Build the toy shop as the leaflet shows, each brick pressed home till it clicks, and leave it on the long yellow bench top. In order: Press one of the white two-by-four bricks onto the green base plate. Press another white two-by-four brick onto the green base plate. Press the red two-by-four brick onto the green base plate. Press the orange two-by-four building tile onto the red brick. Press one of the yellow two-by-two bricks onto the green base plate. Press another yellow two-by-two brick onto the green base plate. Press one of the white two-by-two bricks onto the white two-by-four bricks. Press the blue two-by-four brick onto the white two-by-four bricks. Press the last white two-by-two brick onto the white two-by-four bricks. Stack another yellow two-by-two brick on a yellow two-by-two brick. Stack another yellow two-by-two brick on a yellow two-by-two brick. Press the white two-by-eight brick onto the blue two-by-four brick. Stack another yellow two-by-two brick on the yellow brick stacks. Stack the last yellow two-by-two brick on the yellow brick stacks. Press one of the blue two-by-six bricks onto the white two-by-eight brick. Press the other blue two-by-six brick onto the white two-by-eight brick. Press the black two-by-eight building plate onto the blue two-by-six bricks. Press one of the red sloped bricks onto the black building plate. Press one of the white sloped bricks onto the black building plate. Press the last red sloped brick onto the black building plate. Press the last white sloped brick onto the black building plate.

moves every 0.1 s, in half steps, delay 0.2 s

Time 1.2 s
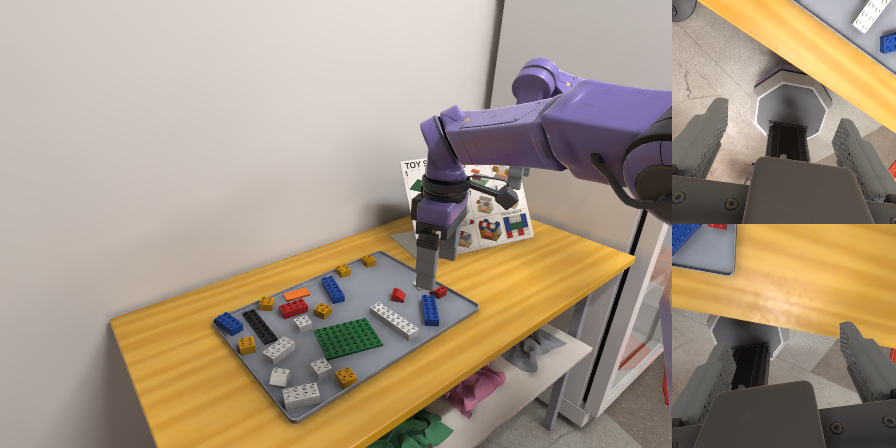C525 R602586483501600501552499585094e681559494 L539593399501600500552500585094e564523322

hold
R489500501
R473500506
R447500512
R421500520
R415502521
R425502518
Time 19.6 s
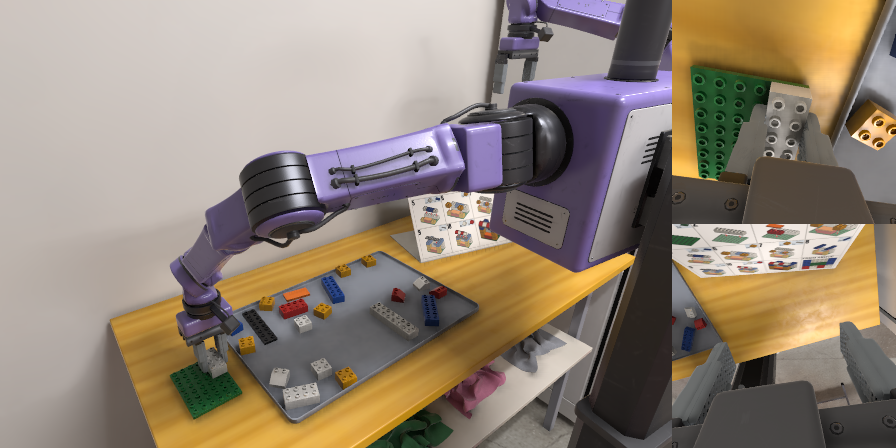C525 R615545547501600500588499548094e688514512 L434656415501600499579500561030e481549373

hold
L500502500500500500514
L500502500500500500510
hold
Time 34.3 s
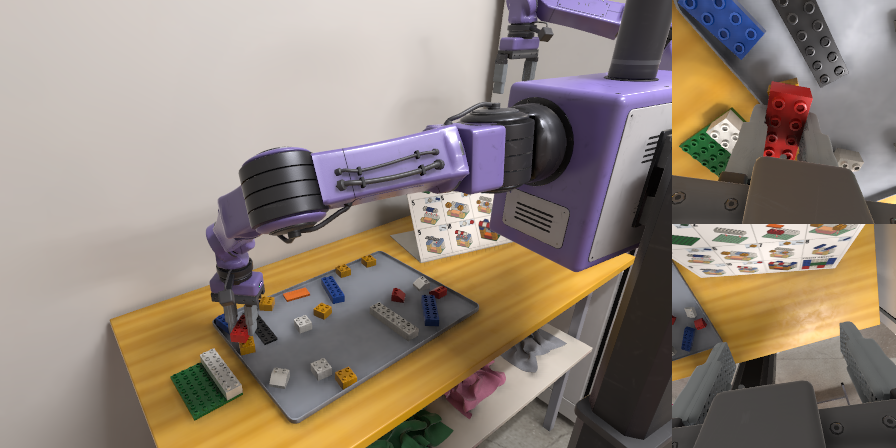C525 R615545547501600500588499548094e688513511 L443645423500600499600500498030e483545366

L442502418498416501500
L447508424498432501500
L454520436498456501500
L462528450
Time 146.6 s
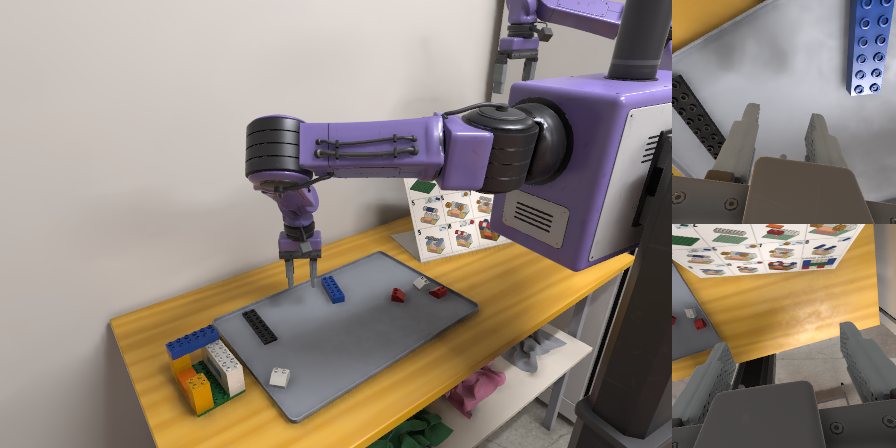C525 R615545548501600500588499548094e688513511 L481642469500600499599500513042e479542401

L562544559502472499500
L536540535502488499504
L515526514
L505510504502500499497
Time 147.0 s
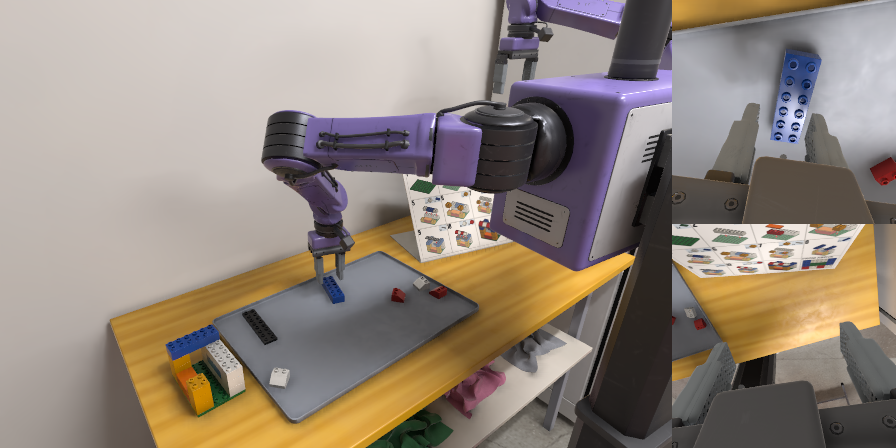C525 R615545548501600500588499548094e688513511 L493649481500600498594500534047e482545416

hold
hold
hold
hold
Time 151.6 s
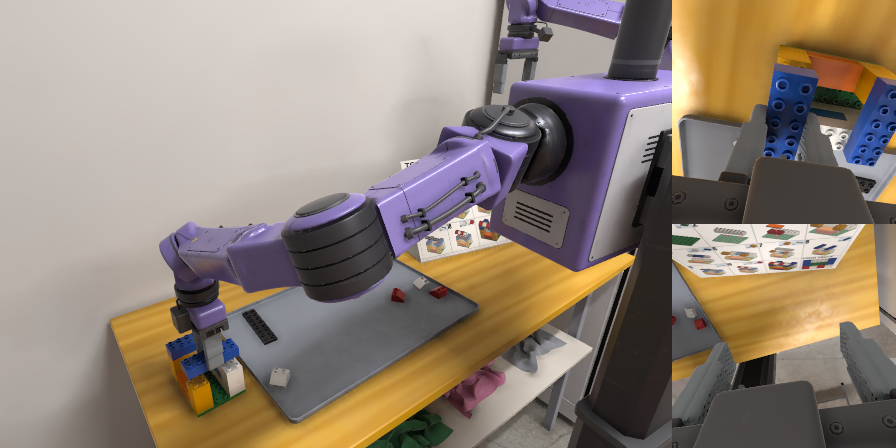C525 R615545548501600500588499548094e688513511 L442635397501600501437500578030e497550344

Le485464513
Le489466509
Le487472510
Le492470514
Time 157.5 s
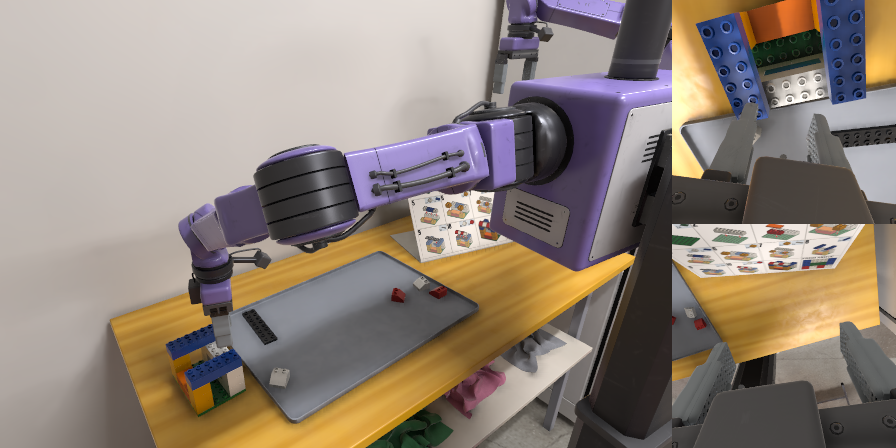C525 R615545548501600500588499548094e688513511 L446633415501600500489500599045e489541355

L523520600500600500500
L523534609500600500500
L523548609500598500500
L520556595500596500500
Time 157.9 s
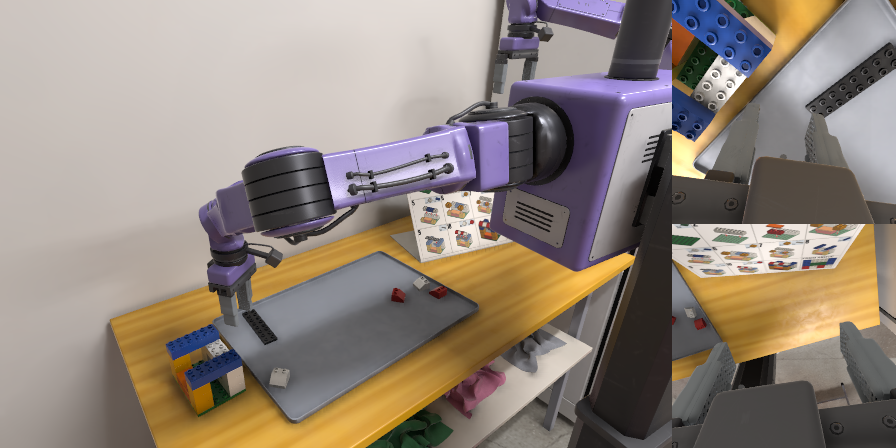C525 R615545547501600500588499548094e688513511 L449636431501600499547500588042e483545366

L516560572500576500500e486532572
L512562549501546502500
L509554527501518502504
L504532511
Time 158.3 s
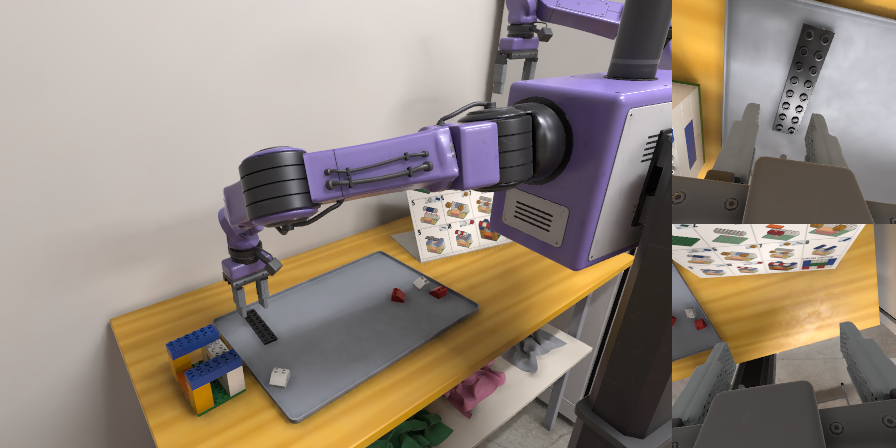C525 R615545548501600500588499548094e688513511 L451646445501600498582500557042e480550380

hold
L501502502502500499497
hold
hold
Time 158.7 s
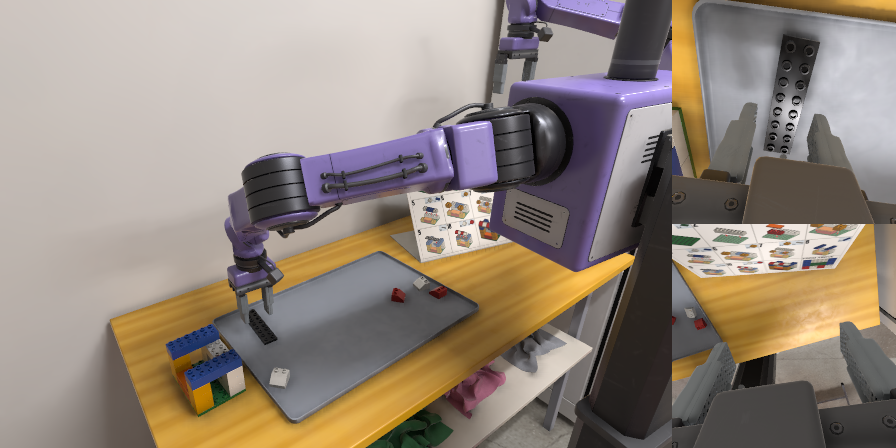C525 R615545548501600500588499548094e688513511 L451650447501600499583500555043e480551383

hold
hold
L501516502
L502532503500498500500
L504546502
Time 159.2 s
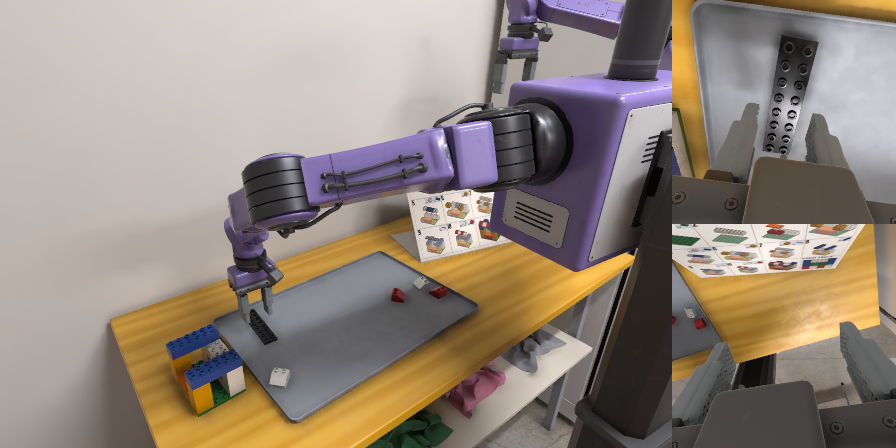C525 R615545548501600500588499548094e688513511 L451650447501600499583500555043e479552383

L501544502
L500530500
L500512500501500502460
L500502500501500502460
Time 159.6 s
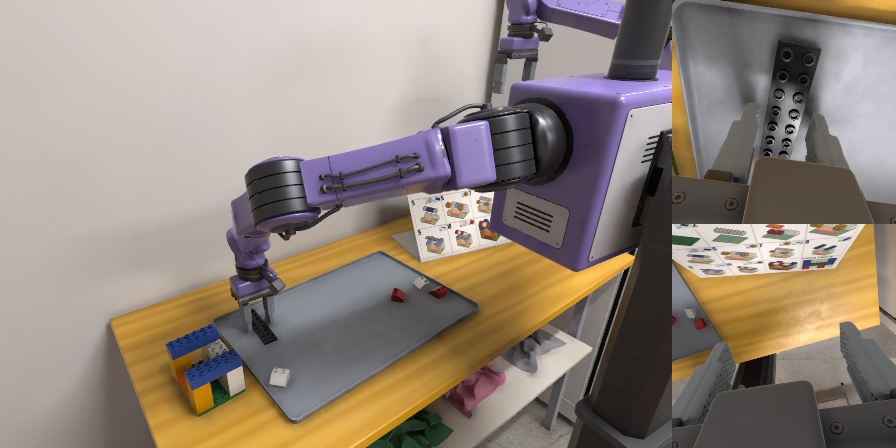C525 R615545548501600500588499548094e688513511 L452658447501600499583499556043e480554387

L502498499501500502467
L500500500500500500500
L500496500
L500480500
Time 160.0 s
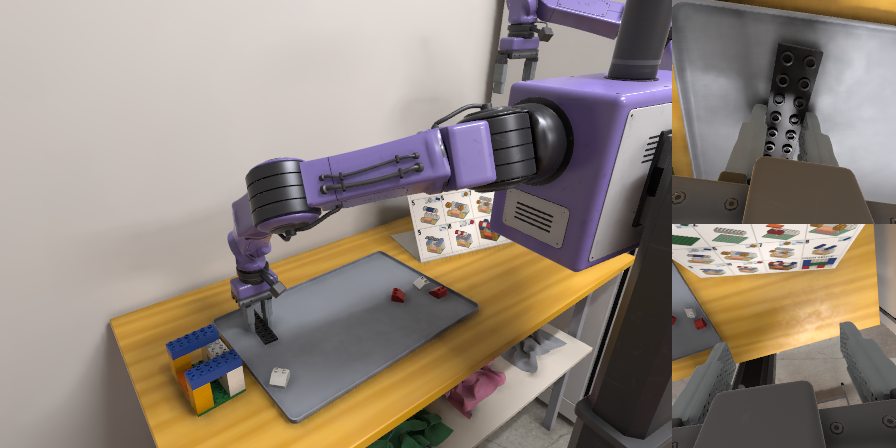C525 R615545547501600500588499548094e688513511 L452658447500600499583500556031e480554387

L500454500
L498418497
L494390490
L479386459500498500500
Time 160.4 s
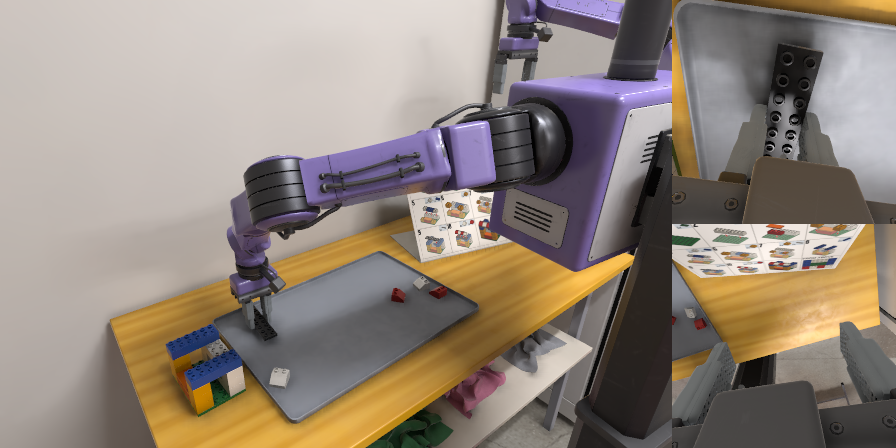C525 R615545548501600500588499548094e688513511 L452652447500600499583500556031e479552384

L460402426499496498500
L443434392499494498500
L432462377499492498500
L427482369497492499500
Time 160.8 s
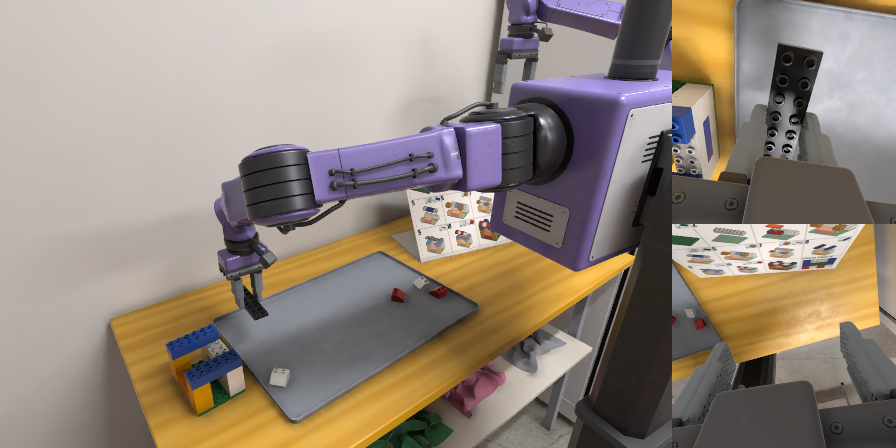C525 R615545548501600500588499548094e688513511 L446634437500600500582500557031e482545371

L426490367498492501500
L427494369498492501500
L434502377500492500500
L449516403500494500500
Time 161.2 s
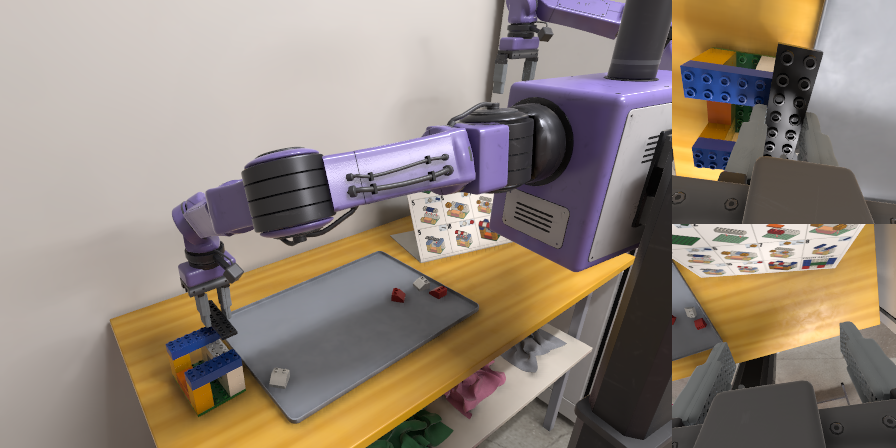C525 R615545547501600500588499548094e688513511 L436632418501600499580500560031e485544363

L464526433
L481522467
L493512488
hold
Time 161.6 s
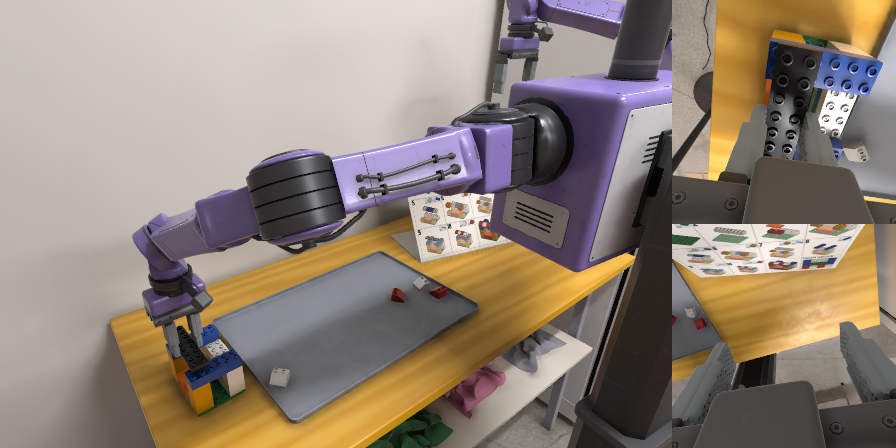C525 R615545547501600500588499548094e688513511 L427635401501600499578499563031e487543358

hold
hold
L500506500
L500510500
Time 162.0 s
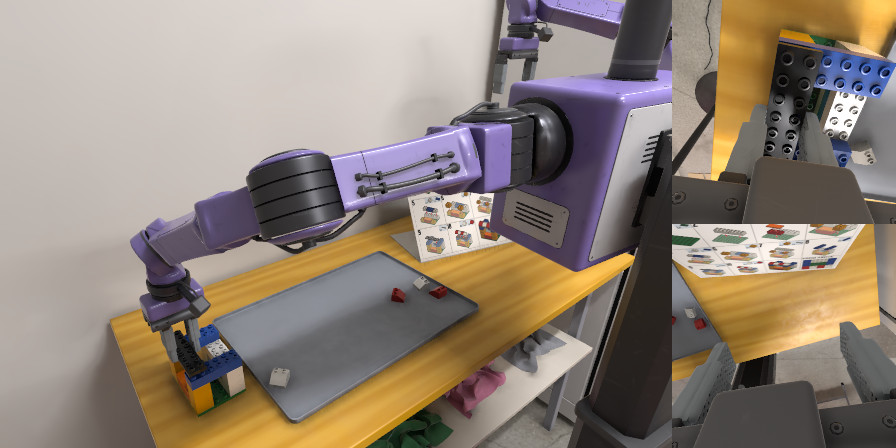C525 R615545548501600500588499548094e688513511 L427635401501600499578500563031e487543358

L500514500
L500510500
hold
hold
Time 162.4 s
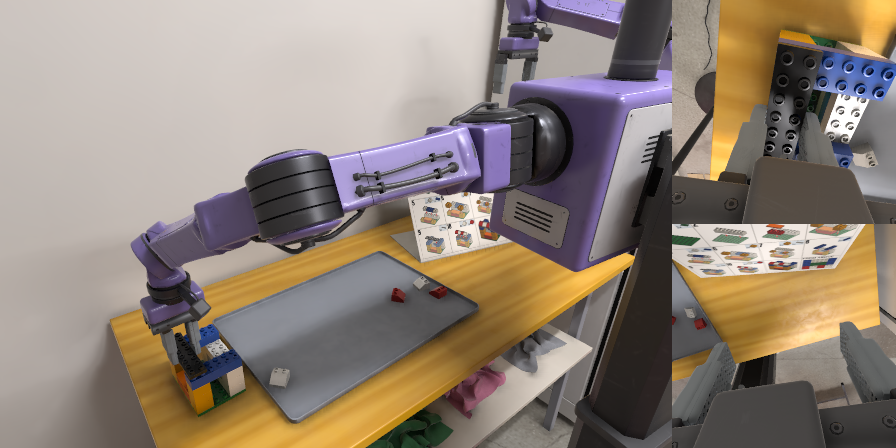C525 R615545548501600500588499548094e688513511 L427637401501600499578500563031e486544359

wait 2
L500510500
L502516499
L502524499
L501530497
hold
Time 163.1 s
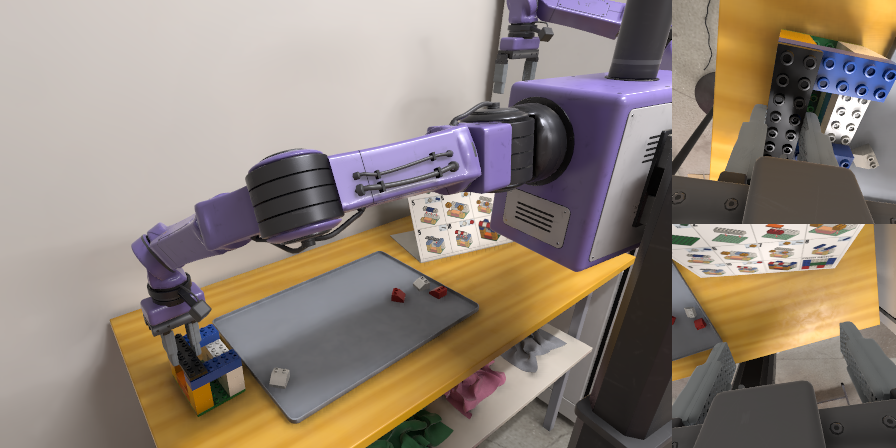C525 R616545547501600500588499548094e688513511 L427638401500600499578500563031e486544360

hold
L501514497
L501504497
L501502497
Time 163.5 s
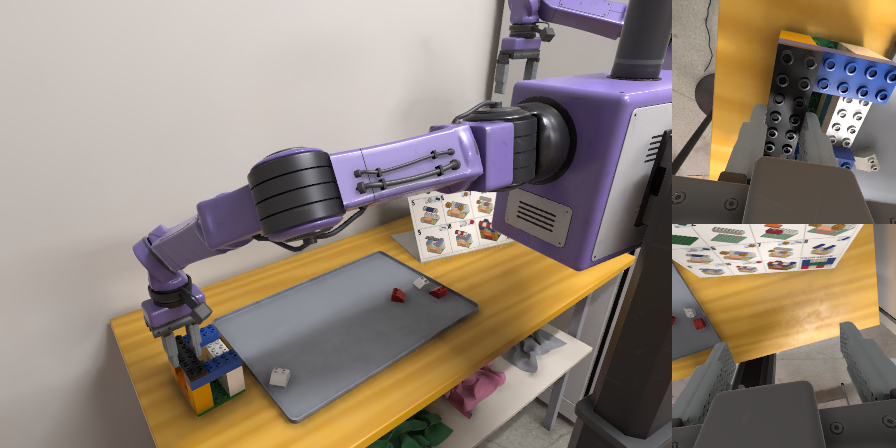C525 R616545548501600500588499548094e688513511 L427638401500600499578500563031e486544360

hold
hold
hold
hold
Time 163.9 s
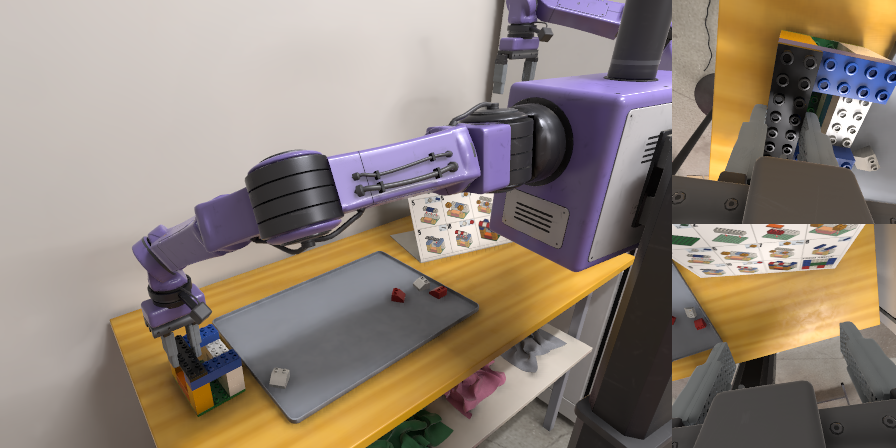C525 R615545547501600500588499548094e688513511 L427638401500600500578500563031e486544359

L500502500499500498514
L500502500499500498510
L500500500
hold
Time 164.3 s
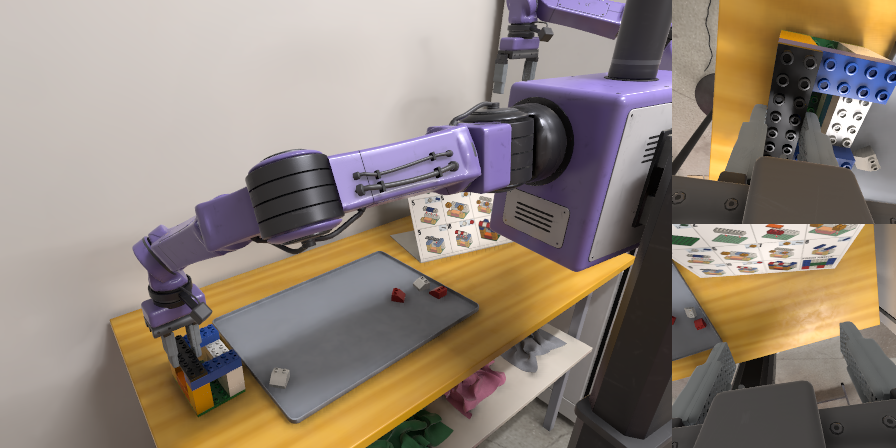C525 R615545548501600500588499548094e688513511 L427639401500600499578500563045e486544359

L503494501
L504476502
L511456507500498500500e510488478
L546450529500492500500e516484468
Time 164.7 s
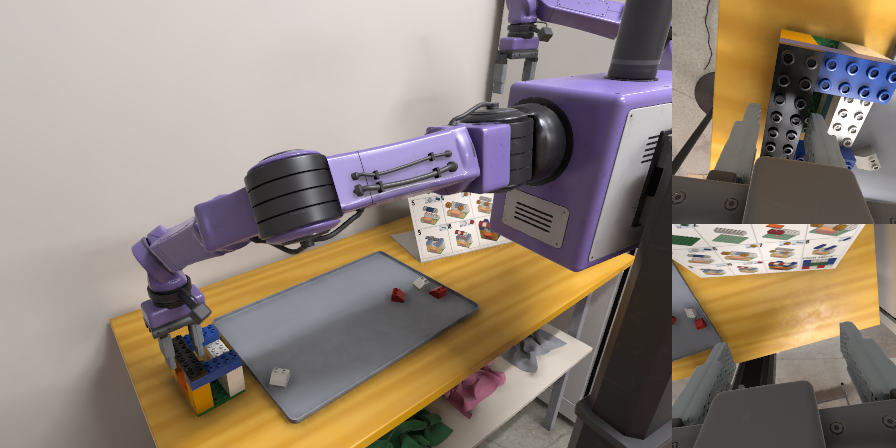C525 R615545548501600500588499548094e688513511 L427638401501600499578500563041e487544359

L589462555500486500500e517482465
L623484577500482500500e513488474
L636502588500480500504e505494488
L642516591499482498500e496500505
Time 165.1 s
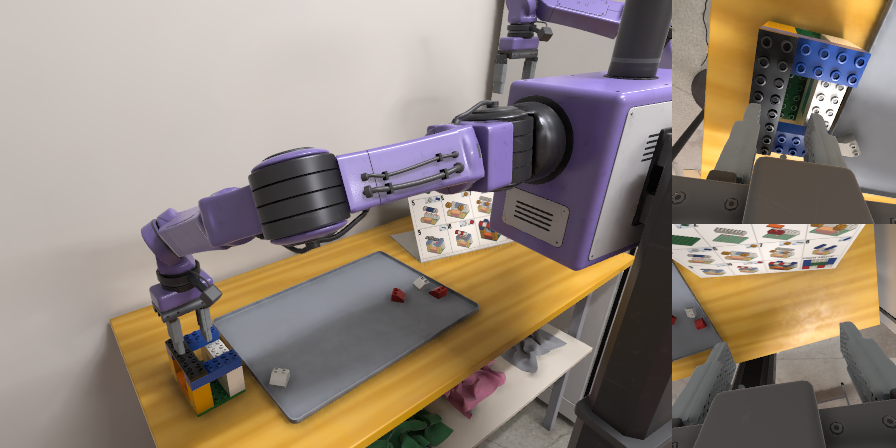C525 R615545547501600500588499548094e688513511 L436631406500600499574500567041e490541354

L642520591501482497500e487506517
L642522591501480497500e481510532
L639522591502474499500
L642522591500472500500
